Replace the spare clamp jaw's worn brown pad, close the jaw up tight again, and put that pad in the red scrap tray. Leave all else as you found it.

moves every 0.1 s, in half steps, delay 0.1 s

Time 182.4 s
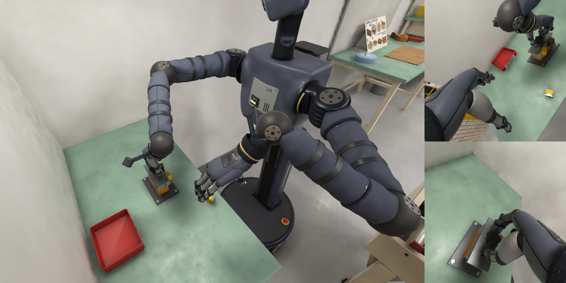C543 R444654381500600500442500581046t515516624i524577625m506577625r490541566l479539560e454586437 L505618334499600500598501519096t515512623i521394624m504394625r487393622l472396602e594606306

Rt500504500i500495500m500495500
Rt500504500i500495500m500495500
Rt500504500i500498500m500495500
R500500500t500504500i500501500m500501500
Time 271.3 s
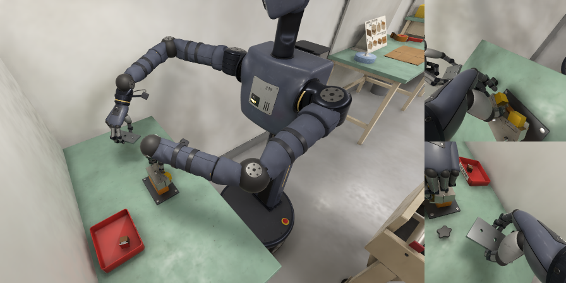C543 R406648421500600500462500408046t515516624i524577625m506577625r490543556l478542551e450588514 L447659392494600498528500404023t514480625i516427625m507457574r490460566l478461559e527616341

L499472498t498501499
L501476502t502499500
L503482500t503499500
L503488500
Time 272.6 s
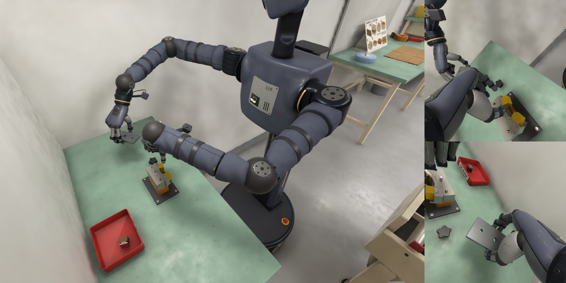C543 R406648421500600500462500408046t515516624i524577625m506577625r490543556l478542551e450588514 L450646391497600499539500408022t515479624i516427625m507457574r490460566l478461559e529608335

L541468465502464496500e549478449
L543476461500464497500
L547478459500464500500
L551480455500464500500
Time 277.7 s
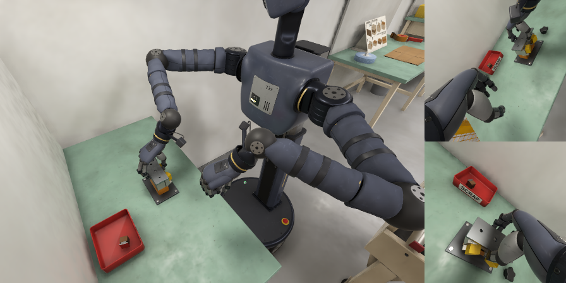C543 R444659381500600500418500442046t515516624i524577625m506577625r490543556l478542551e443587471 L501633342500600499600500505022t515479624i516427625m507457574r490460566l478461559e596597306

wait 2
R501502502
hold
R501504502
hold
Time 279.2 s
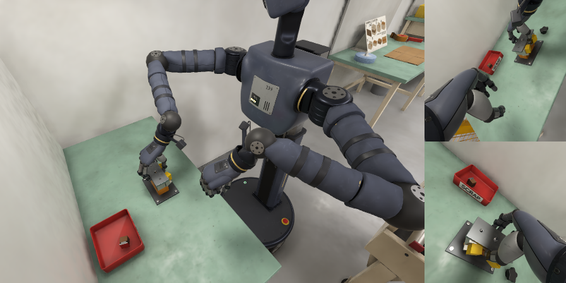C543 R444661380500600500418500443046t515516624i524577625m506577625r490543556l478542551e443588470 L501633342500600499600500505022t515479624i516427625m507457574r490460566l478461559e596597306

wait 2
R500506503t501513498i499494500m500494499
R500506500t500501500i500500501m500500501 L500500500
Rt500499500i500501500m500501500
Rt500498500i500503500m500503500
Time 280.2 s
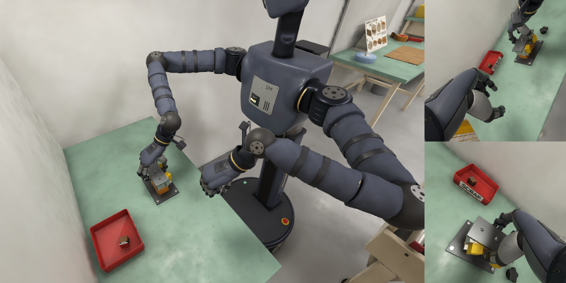C543 R444662381500600500418500442056t515511624i524582625m506582625r490543557l478542551e443589470 L501633342500600499600500505022t515479624i516427625m507457574r490460566l478461559e596597306

Rr500499506l500499503
Rl501498504
Rr500499505
Rr500500502l501499503
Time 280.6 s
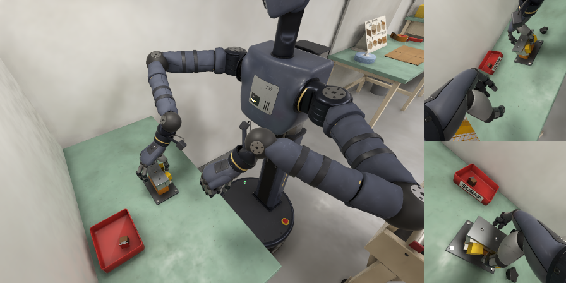C543 R444662381500600500418500442072t515503624i524590626m506590625r490541563l478540556e443589470 L501633342500600499600500505022t515479624i516427625m507457574r490460566l478461559e596597306

Rr500500502
hold
Rl500500501
R498486501
R498464504
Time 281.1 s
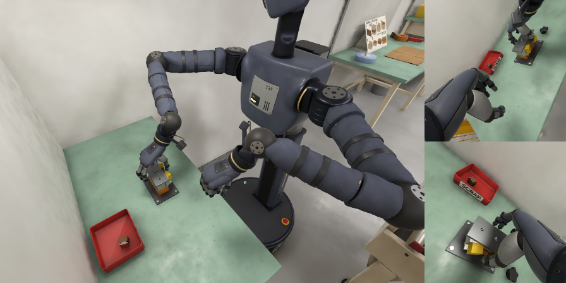C543 R444662381500600500418500442072t515503624i524590626m506590625r490540566l479539559e443589470 L501633342500600499600500505022t515479624i516427625m507457574r490460566l478461559e596597306

R496454508
R493462515500502500500e500474520
R486478532
R475488553 L498500501
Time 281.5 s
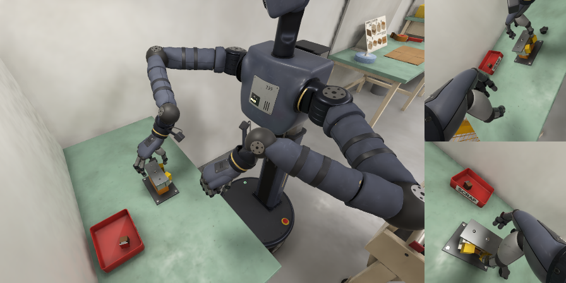C543 R443653383500600500418500443072t515503624i524590626m506590625r490540566l479539560e443585473 L501633342500600499600500505022t515479624i516427625m507457574r490460566l478461559e596597306

R475496553
R487498529
hold
hold
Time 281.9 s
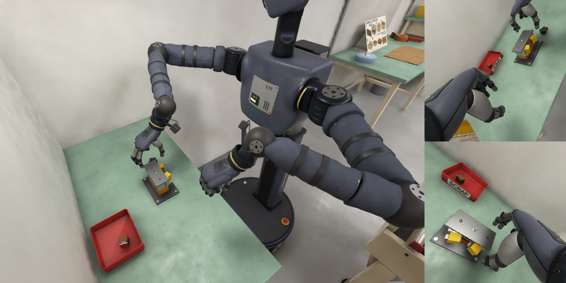C543 R439653392500600500418500443072t515503624i524590626m506590625r490540566l479539560e443584483 L501633343500600499600500505022t515479624i516427625m507457574r490460566l478461559e596597306

hold
hold
R481500539t500505500i500497500m500496500
R466502572t500506500i500496500m500495500e508498579
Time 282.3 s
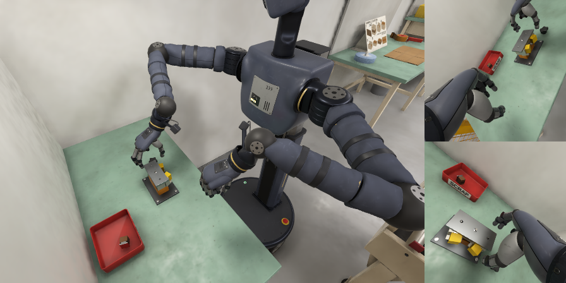C543 R439653392500600500418500443072t515503624i524590626m506590625r490540566l479539560e443584483 L501633342500600499600500505022t515479624i516427625m507457574r490460566l478461559e596597306

R463504579t500506500m500495500
R472510567t500504500i500496500m500497500
R483532557t500504500i500499500
R489558550t500510500i499495500m500495500r500500498l500501498
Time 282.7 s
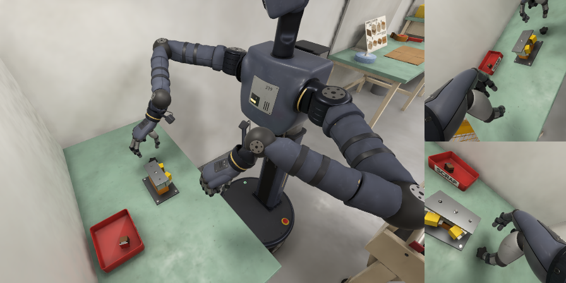C543 R432654407500600500418500443060t515509624i524585626m506584625r490540566l479539560e445585499 L501633343500600499600500505022t515479624i516427625m507457574r490460566l478461559e596598306

R496570535t500503500i500499500m500499500r499500500l500501500
R499568518t500498500i500499500e500524503
R499556506r500500501l500500501
R500540500
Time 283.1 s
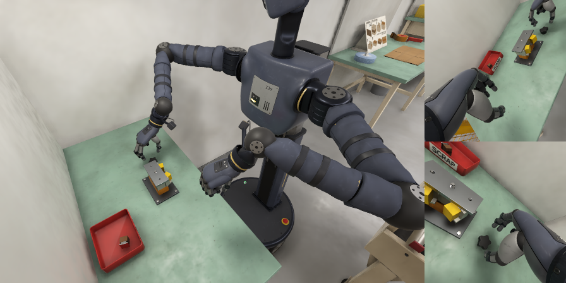C543 R431668414500600500418500443055t515513624i524583626m506583625r489540566l479540559e446591504 L501633343500600499600500505022t515479624i516427625m507457574r490460566l478461559e596597306

R499522498
hold
hold
hold
R500506500
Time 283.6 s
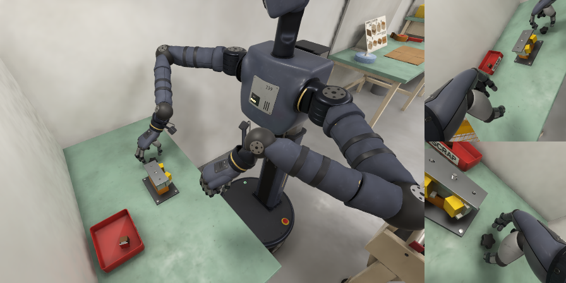C543 R430673413500600500418500443057t515511624i524583626m506583625r490541566l478539559e446593503 L501633343500600499600500505022t515479624i516427625m507457574r490460566l478461559e596597306

R502516499500502500500
R502520499
R500520500500504500500
R501518502
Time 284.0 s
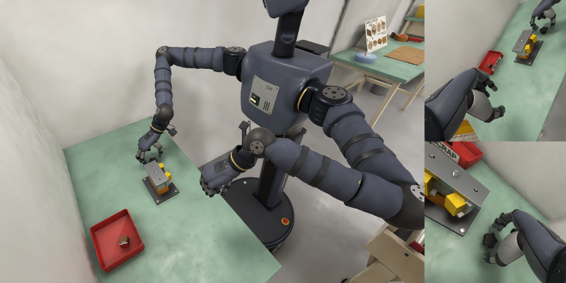C543 R431675413500600500417500444057t515511624i524583626m506583625r490541566l478539559e445595502 L501633342500600499600500505022t515479624i516427625m507457574r490460566l478461559e596597306

R503516500
R502510499500502500500
hold
hold
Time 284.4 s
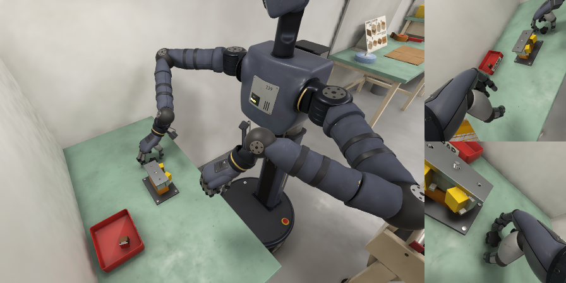C543 R431678413500600500416500445057t515511624i524583626m506583625r490541566l478539559e445597501 L501633343500600499600500505022t515479624i516427625m507457574r490460566l478461559e596597306

hold
Rt500506500i500495500m501495500
hold
Rm500495500
Rt500504500i500495500m500495500
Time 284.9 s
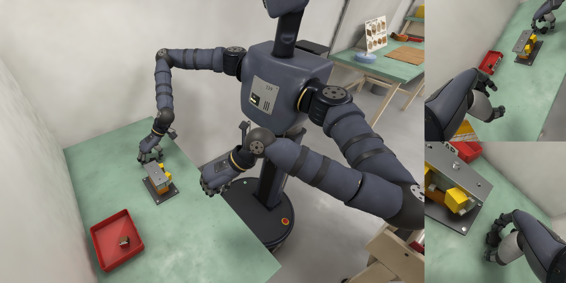C543 R431678413500600500416500446050t515514624i524580626m507580625r490541566l478539559e445597501 L501633343500600499600500505022t515479624i516427625m507457574r490460566l478461559e596597306

Rt500504500i500494500m500495500
Rm500495500
Rt500504500i500494500m500495500
Rt500504500i500494500m500495500
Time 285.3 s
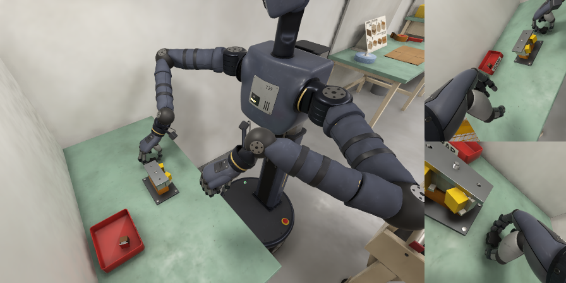C543 R431678413500600500416500446039t515519624i524573626m506573625r490541566l478539559e445597501 L501633343500600499600500505022t515479624i516427625m507457574r490460566l478461559e596597306

Ri500494500m500495500
Rt500504500i500494500m500495500
Rt500504500i500494500m500495500
Rt499500500i500494500m500500501
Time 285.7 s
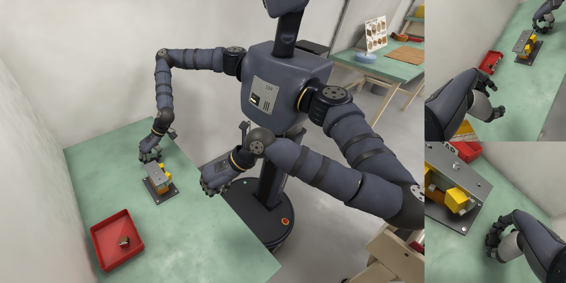C543 R431678413500600500416500446029t515523624i524566626m506568625r490541566l478539559e445597501 L501633343500600499600500505022t515479624i516427625m507457574r490460566l478461559e596597306

Rt500505499i500497499m500498499
Rt501513497i499495498m500495498r500500498l501500498
Rt501516496m500494497r500500497
Rt501514497i499494498l501500497
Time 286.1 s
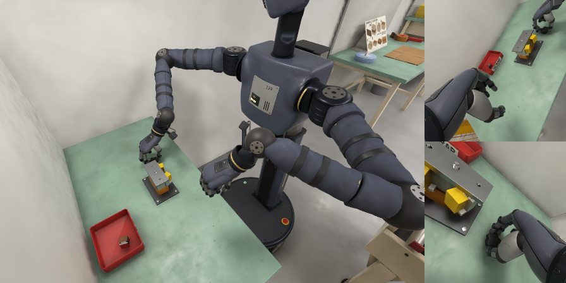C543 R431678413500600500416500446027t515523624i524564626m506567625r490541566l479539559e445597501 L501633343500600499600500505022t515479624i516427625m507457574r490460566l478461559e596597306

Rt501514497i499492498m500493498r500500497
R502488499500498500500r500500497l500500498
R502466499500496500500l500500498
R500446500498492501500r500500497l500500498e502470516
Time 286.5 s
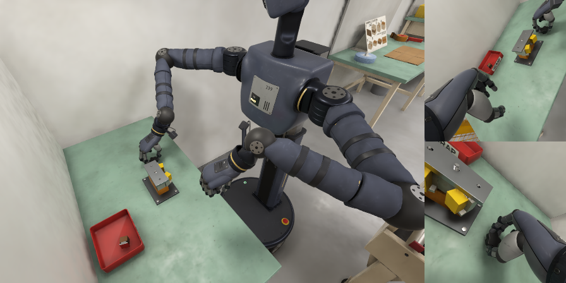C543 R431677413500600500416500445025t515525624i524564626m506566625r490540561l479540556e445597501 L501633342500600499600500505022t515479624i516427625m507457574r490460566l478461559e596597306

R498436501500490500500
R500440500500482500500r500501497l500501498
R500450497500472500500
R500460497500466500500
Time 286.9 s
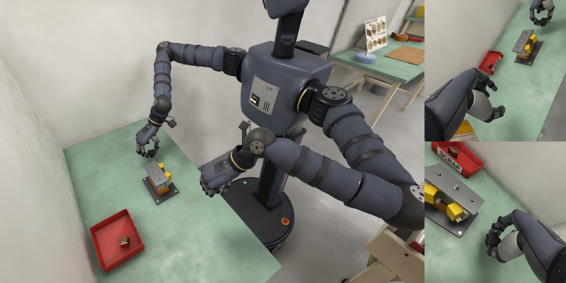C543 R431664413499600500423499436025t515525624i524564626m506566625r490541558l479540553e446590506 L501633342500600499600500505022t515479624i516427625m507457574r490460566l478461559e596598306

R502466496500466500500t502514497r500501498l500501498
R504470495500466500500
R504472492500464500500e505478506
R503472490500464500500r499501499
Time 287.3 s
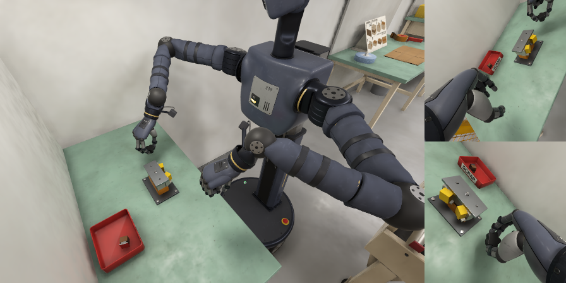C543 R432657412499600500442499419025t516525624i525564626m506566625r490542556l478541551e448586510 L501633343500600499600500505022t515479624i516427625m507457574r490460566l478461559e596598306

R503474488500464500500
R503476488502466499500
R502478486500466500500
R501480484500464500500
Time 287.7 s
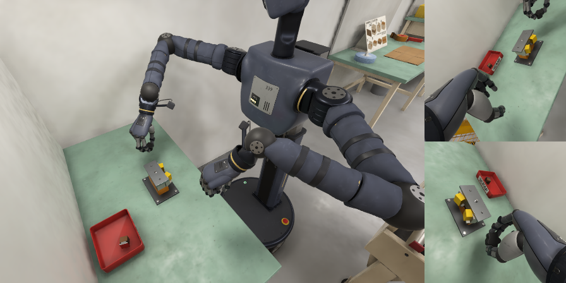C543 R432652409500600500465500406025t516525624i525564626m506566625r490542556l478541551e448583510 L501633343500600499600500505022t515479624i516427625m507457574r490460566l478461559e596598306

R500482483500464500500
R501484484500464500500
R503490488500464500500t501515496i498492497m500492497r500501500
R506492488500464500500i498491497
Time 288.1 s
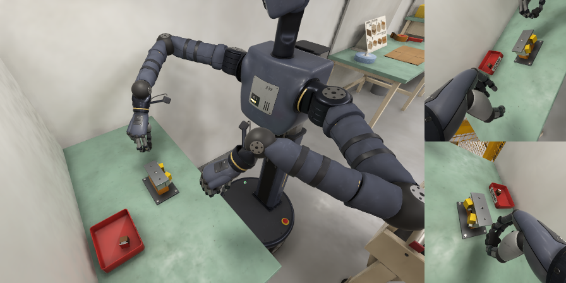C543 R433648406500600500490500400025t516525624i525564626m506566625r490542556l478541551e447582507 L501633342500600499600500505022t515479624i516427625m507457574r490460566l478461559e596598306

R506494488500464500500t501516496e494506482
R507496485499464498500t501514497i498493498m499493498
R509498481500464500500
R511500477500466500500
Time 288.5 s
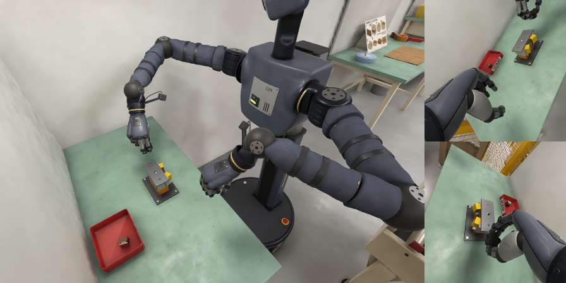C543 R434647403500600500517500401025t516525624i524564625m506566625r490543556l478541551e446584503 L501633343500600499600500505022t515479624i516427625m507457574r490460566l478461559e596598306

R510502473500466500500
R512502469500464500500
R514502465500464500500e491506450
R514500465500466500500
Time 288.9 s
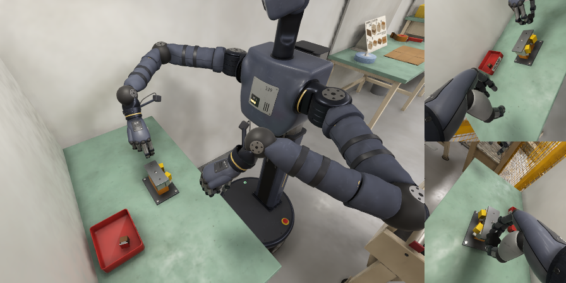C543 R437648397500600500542500409025t516525624i524564625m505565625r490543556l478541551e444587494 L501633343500600499600500505022t515479624i516427625m507457574r490460566l478461559e596598306

R515498467500466500500
R516500468500464500500t501516496i499492498m501493497
R515498467498464501500t501514497i499493498
R515500467500466500500
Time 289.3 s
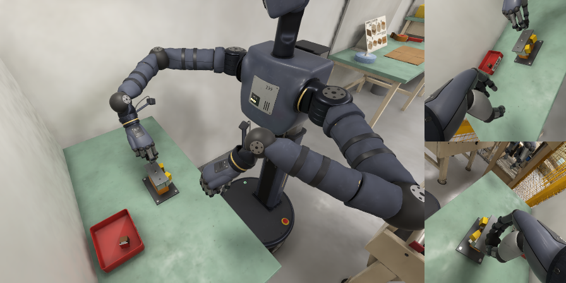C543 R440647391500600500562500421024t516525624i524564625m506565625r490543556l478541551e442589483 L501633343500600499600500505022t515479624i516427625m507457574r490460566l478461559e596597306

R515500469500466500500
R514500472500466500500e505502442
R512498479500466500500
R508496484501464502500
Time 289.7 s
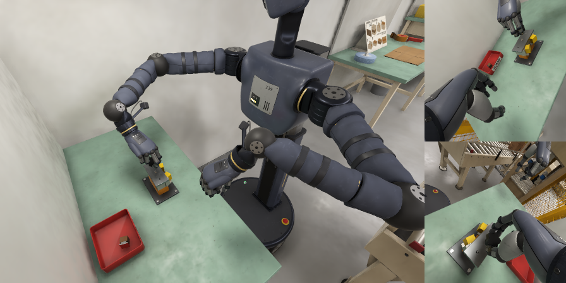C543 R443647383500600500582499442025t516525624i524563625m506565625r490543556l478541551e443591471 L501633342500600499600500505022t515479624i516427625m507457574r490460566l478461559e596597306

R506500488501464502500
R502506493500468500500
R500518497500476500500
R500522500500486500500
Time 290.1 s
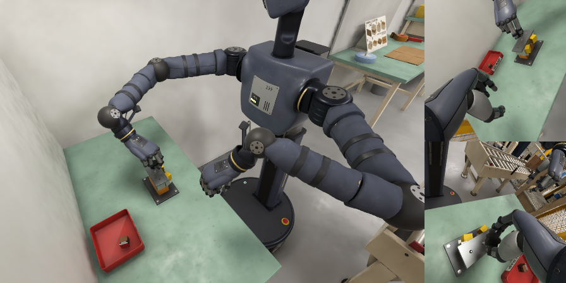C543 R444648381500600500593500462025t516525624i524563625m506565625r490543556l478541551e444592461 L501633342500600499600500505022t515479624i516427625m507457574r490460566l478461559e596597306

R500516503
R498510501
R499508498
R500506497
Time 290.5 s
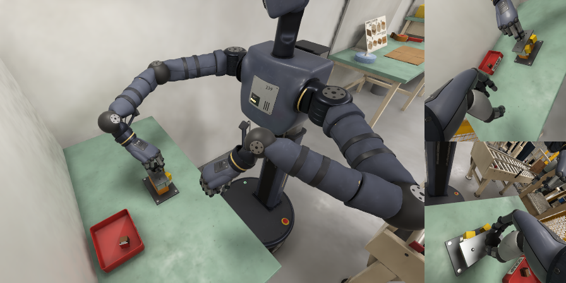C543 R444651381500600500595500468025t516525624i524563625m506565625r490543556l478541551e445595459 L501633343500600499600500505022t515479624i516427625m507457574r490460566l478461559e596597306

hold
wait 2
R500502503
R501502502
R503504500
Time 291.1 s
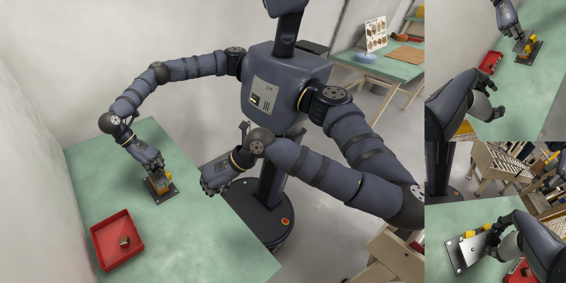C543 R444652381500600500595500468025t516525624i524563625m506565625r490543556l478541551e445595458 L501633343500600499600500505022t515479624i516427625m507457574r490460566l478461559e596597306

R503504500
hold
R501500502
R501500502
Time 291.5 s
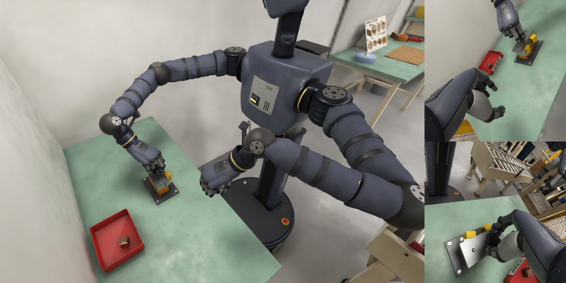C543 R444653381500600500595500468025t516525624i524563625m506565625r490543556l478541551e445596458 L501633342500600499600500505022t515479624i516427625m507457574r490460566l478461559e596597306

hold
hold
R500502500
hold
hold
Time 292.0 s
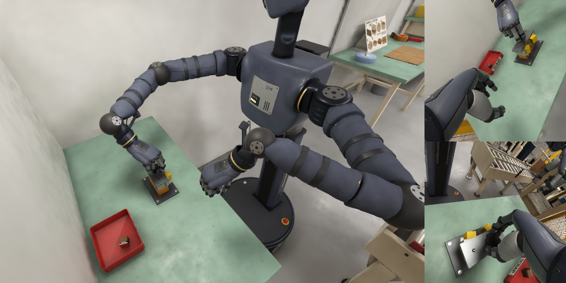C543 R444653381500600500595500468025t516525624i524563625m506565625r490543556l478541551e445596459 L501633342500600499600500505022t515479624i516427625m507457574r490460566l478461559e596597306

R501500502t500515496i498492498
Re499492498
R501502502500498500500
Rt501515496
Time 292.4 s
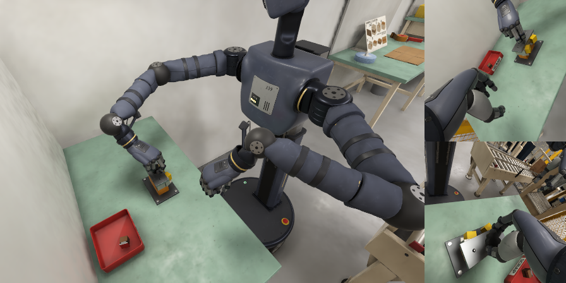C543 R444654381500600500595500468024t515525624i524563626m506566625r490543556l478541551e445595459 L501633342500600499600500505022t515479624i516427625m507457574r490460566l478461559e596598306

hold
Rt501518495i498491497m500492497
Rt502520495i498490497m500491497
hold
Rt502520494
R500502500500504500500
R500502500500520500500
R500502500500536500500
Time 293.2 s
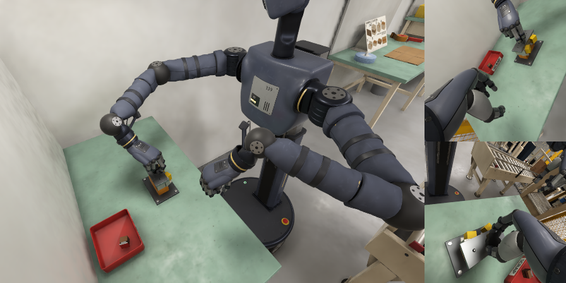C543 R444654381500600500595500468024t515525624i524563625m506565625r490543556l478541551e445595459 L501633342500600499600500505022t515479624i516427625m507457574r490460566l478461559e596598306

R500504500500544500500
R500504500500546500500 L502500499
R500502500500548500500e492488543
R502502499500548500500
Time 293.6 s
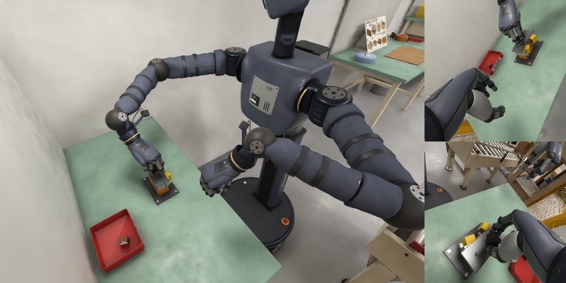C543 R444654381500600500581500442023t515526624i523562625m506566625r490543556l478541551e443594467 L501633343500600499600500505022t515479624i516427625m507457574r490460566l478461559e596598306

R500502500499548498500 L498500501
R500502500499546498500e498480534
R500502500500546500500
R500502500500546500500
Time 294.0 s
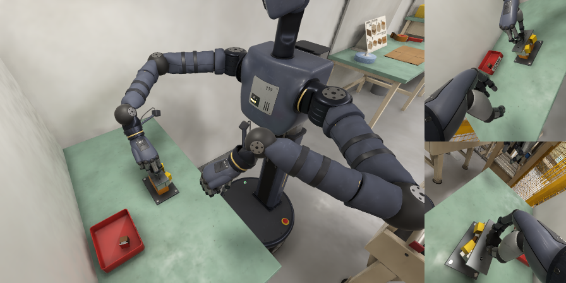C543 R444654381500600500557500418023t514526624i523562625m506566625r490543556l478541551e442591475 L501633343500600499600500505022t515479624i516427625m507457574r490460566l478461559e596598306

R500502500500546500500
R500502500500546500500
R500502500500548500500
R500502500500548500500e508446497
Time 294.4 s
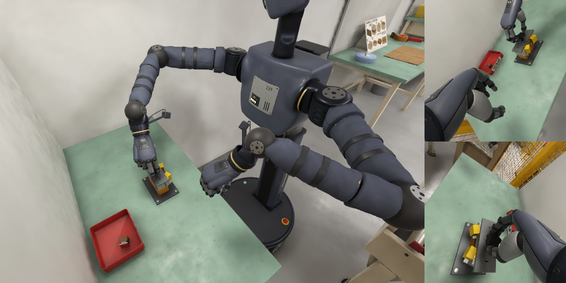C543 R444654381500600500526500403023t514526624i523562625m506566625r490543556l478541551e442585480 L501633343500600499600500505022t515479624i516427625m507457574r490460566l478461559e596598306

R502502499500546500500
R502502499500546500500t504519495i499492497m500490496e508456487
R502502499500546500500e505478489
R502502499500546500500
